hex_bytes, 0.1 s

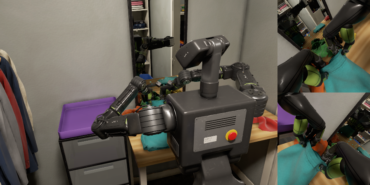R 121 578 1181, -18 98 1, -62 -12 78, 2, tips 15 40 123, 20 57 125, 4 58 125, -13 53 122, -28 56 109. L 41 576 1161, 16 98 9, -20 12 -97, 2, tips 15 -40 123, 21 -57 125, 4 -58 124, -12 -54 122, -27 -56 109. Base. Camera 1580, -2 40 92, 100 6 0

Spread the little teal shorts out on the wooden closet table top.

83F7B572C7CE8107D6FFF8008008007F87F280280080080080080080080080080085D83F73783E7FA7EFFFF800800800800800800800800800800800800800800800800800800
